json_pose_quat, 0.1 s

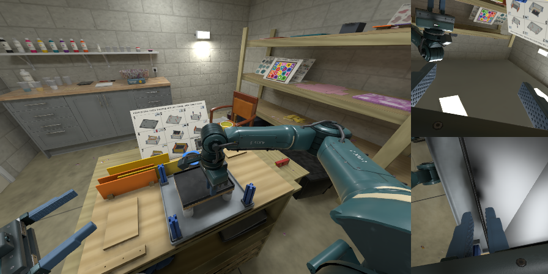R 378 -169 135, 2 -1 -100, 100 2 2, 17. L 367 156 242, 49 -87 7, 87 49 0, 110. Base. Head -23 33. Camera 111 -35 535, 77 -33 -54, -39 -92 0
{"right": {"position": [0.378, -0.169, 0.135], "rotation": [0.010, 0.702, 0.712, 0.003], "gripper": 0.017}, "left": {"position": [0.367, 0.156, 0.242], "rotation": [0.632, 0.344, 0.590, -0.367], "gripper": 0.110}, "base": [0.000, 0.000, 0.000], "head": [-0.400, 0.573]}

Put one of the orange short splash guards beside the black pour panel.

{"right": {"position": [0.378, -0.169, 0.168], "rotation": [0.010, 0.702, 0.713, 0.002]}}
